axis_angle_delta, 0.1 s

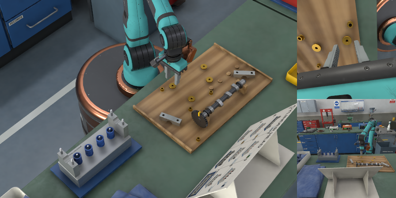R 371 -313 65, 0 0 -100, -94 34 0, 39. Camera 888 -1550 1533, -29 57 -77, 90 43 -2

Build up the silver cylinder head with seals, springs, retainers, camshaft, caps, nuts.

position: 0.1 0.3 -2.5; rotation: -0.92 -0.38 -0.11 0.1
